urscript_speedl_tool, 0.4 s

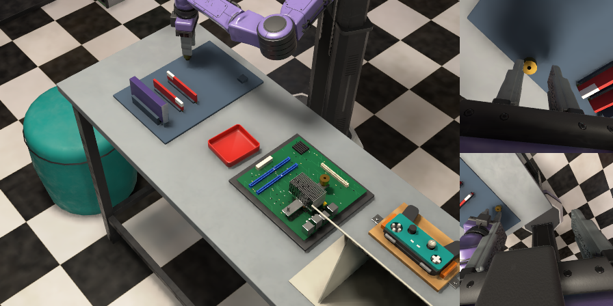R -258 992 1628, 0 100 0, -27 0 96, 94. L -125 1257 1475, 0 100 -1, -17 -1 -99, 36. Base. Camera 1325, 0 76 64, 100 0 0

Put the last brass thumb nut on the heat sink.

speedl(in_tool([0.000, 0.000, 0.000, 0.00, 0.00, 0.00]), a=5) # right
rq_move(0) # right
speedl(in_tool([-0.010, -0.012, 0.005, 0.00, 0.00, -0.01]), a=5) # left
rq_move(158) # left
set_base([0.000, 0.000, 0.000])
